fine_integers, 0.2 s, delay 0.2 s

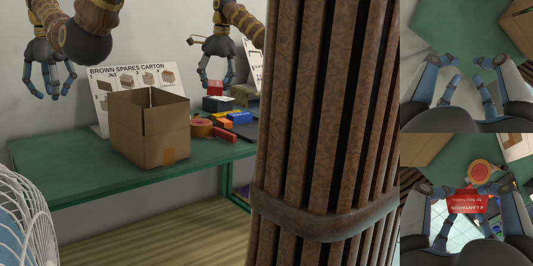R 546 -248 1036, 12 2 -99, 8 -100 -1, 79, tips 0 -50 178, 49 -2 178, -2 49 178, -50 1 178. L 744 292 1034, 7 -2 -100, -9 -100 1, 50, tips 0 35 179, 35 0 179, 0 -35 179, -35 0 179. Base. Camera -439 622 1296, 73 -59 -33, -63 -78 1
54574,-24763,103596,-31200,-1221,-1826,7901,0,-4957,17832,4878,-171,17838,-203,4904,17832,-5034,146,17840,74371,29218,103381,31237,-1406,1077,5037,0,3472,17893,3509,16,17898,1,-3524,17863,-3495,-10,17888,0,0,0

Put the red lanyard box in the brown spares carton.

54735,-13168,107318,-30344,4495,-3090,6403,0,-4326,17671,3878,630,17538,598,4006,17531,-3932,-634,17538,74368,29217,103377,31236,-1408,1079,5087,0,3469,17895,3556,45,17927,-6,-3525,17908,-3461,-10,17875,-5,0,0
